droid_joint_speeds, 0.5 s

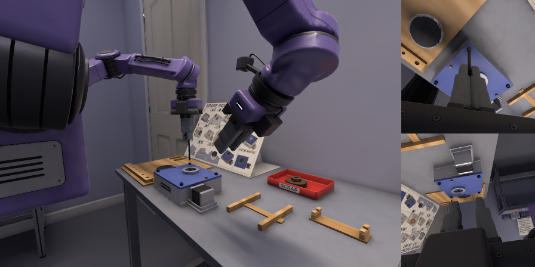R joints 170 7 -20 129 65 -77 63, 372 -215 175, 0 71 -71, -100 0 0, 24. L joints 122 25 67 103 -35 -92 -52, 454 49 154, 0 0 -100, 54 -84 0, 4. Torso joints 672. Base. Camera 86 -498 253, 61 78 -14, 79 -61 -2

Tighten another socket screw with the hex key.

[0.00, 0.00, 0.00, 0.00, 0.00, 0.00, 0.00, 0.75, -0.11, 0.04, 0.08, 0.02, -0.08, -0.06, -0.51, 1.00, 0.000, 0.000, 0.000, 0.000]
